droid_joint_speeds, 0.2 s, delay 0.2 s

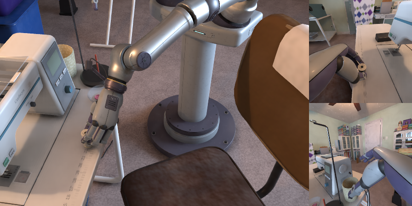R joints -15 21 145 27 -68 15, 510 -212 235, 72 33 -61, 66 -61 45, 106, tips 16 -12 136, 28 115 137, 5 116 138, -18 116 134. L joints -1 75 32 134 -31 -101, 830 150 55, 38 -37 -85, -70 -71 0, 23, tips 17 -31 137, 24 -71 138, 6 -70 138, -13 -64 134. Camera 1170 689 753, -56 -47 -69, -63 77 -1

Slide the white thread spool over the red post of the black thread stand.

[0.00, 0.00, 0.00, 0.00, 0.00, 0.00, 0.00, 0.000, 0.000, 0.000, 0.000, 0.000, 0.000, 0.000, 0.000, 0.000, 0.000, 0.000, 0.000, -0.23, -0.54, 0.74, -0.29, 0.01, 0.40, 0.93, -0.001, -0.008, -0.004, -0.005, 0.004, 0.001, 0.000, 0.000, 0.000, 0.000, 0.000, 0.000]
